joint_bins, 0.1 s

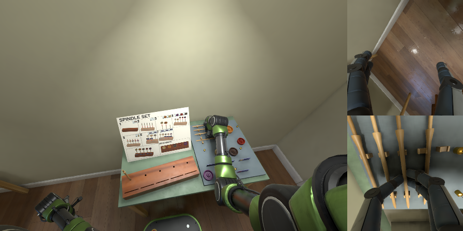R joints 14 14 85 12 -58 163, 623 -330 840, 5 0 -100, -100 -1 -5, 3, tips 0 -10 145, 12 9 147, -12 10 146. L joints 54 3 75 -6 -92 -14, 322 558 681, 30 29 -91, -71 -57 -42, 126, tips 0 75 145, 12 -74 147, -12 -74 147. Torso joints 654. Base. Head -9 49. Camera 111 -11 1657, 65 -10 -75, -15 -99 0

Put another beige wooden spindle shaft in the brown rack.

128 128 132 128 124 129 0 128 128 128 128 128 128 128 128 128 128 128 128 128 128 128 255 128 128 128 128 128 128 128 128 128 128 128 128 128 128 128
